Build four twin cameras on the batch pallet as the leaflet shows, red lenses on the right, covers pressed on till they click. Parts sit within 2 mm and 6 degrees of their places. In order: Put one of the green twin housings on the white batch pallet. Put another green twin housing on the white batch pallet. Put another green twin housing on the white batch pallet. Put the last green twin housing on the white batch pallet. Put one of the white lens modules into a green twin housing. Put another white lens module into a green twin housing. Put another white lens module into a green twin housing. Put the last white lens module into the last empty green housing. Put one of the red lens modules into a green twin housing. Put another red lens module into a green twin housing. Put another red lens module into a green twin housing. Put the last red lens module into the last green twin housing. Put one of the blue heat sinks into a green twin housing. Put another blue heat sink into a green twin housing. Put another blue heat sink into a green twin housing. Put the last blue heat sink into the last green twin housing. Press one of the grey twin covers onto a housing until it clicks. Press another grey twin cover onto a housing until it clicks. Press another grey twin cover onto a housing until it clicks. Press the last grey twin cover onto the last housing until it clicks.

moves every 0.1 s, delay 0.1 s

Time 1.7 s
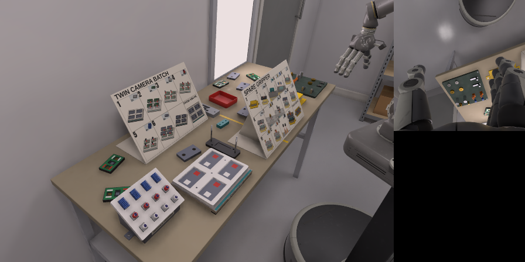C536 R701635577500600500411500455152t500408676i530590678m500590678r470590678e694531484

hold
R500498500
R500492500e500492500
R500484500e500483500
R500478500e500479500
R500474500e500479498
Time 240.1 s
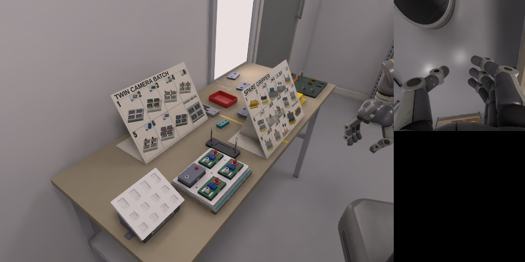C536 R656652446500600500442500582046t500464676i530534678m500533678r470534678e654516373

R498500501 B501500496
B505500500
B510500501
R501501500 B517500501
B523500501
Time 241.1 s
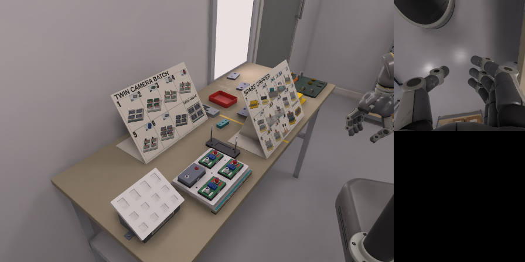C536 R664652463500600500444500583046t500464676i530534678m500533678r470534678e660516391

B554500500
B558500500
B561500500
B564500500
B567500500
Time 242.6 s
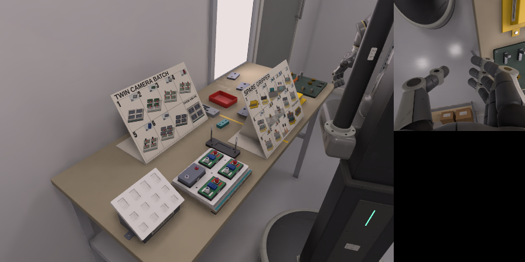C536 R692653568500600500444500583046t500464676i530534678m500533678r470534678e687516495

B563500500
B559500499
B555500499
B551500500
B547500500
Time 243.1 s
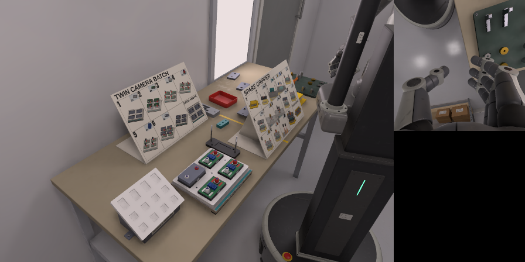C536 R700653598500600500444500583046t500464676i530534678m500533678r470534678e696516528

B542500500
B537500500
B531500500
B525500500
B519500500
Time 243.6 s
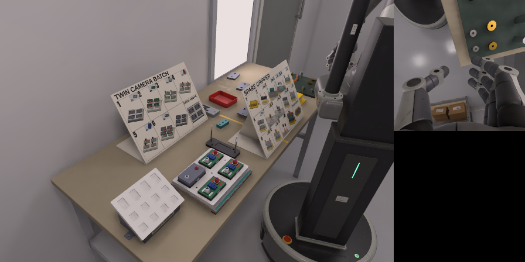C536 R706653622500600500444500583046t500464676i530534678m500533678r470534678e702516549

B514500500
B507500500
B502500502
R500499499 B500500508
B500500517
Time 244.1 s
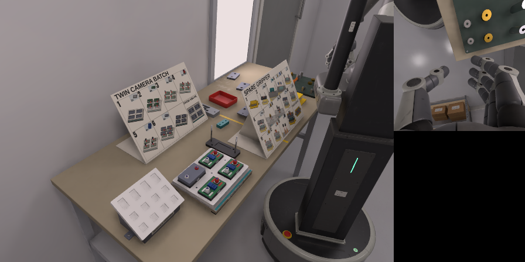C536 R708653628500600500444500583046t500464676i530534678m500533678r470534678e703516555

B500500527
R499500500 B500500537
B500500545
R499500500 B500500552
R499500500 B500500559
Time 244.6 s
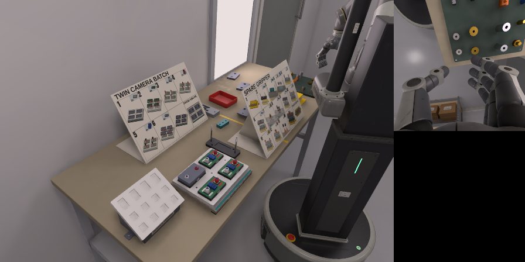C536 R692652631500600500435500576046t500464676i530534678m500533678r470534678e696516559

B500500565
R499500500 B500500570
B500500575
B500500578
B500500579
